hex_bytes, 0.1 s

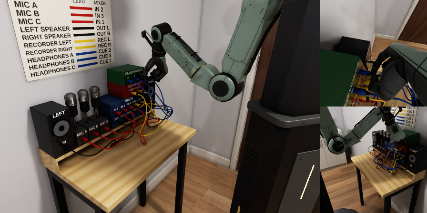R -63 280 994, -58 81 1, 61 42 68, 0, tips 21 46 128, 27 65 132, 8 54 76, -14 52 68. Base. Camera 539, 1 39 92, 100 -2 0

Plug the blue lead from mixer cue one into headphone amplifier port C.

7DE7FD7EB800800800E617FB74180D7EA8CC81980081A8268007F3833800800800
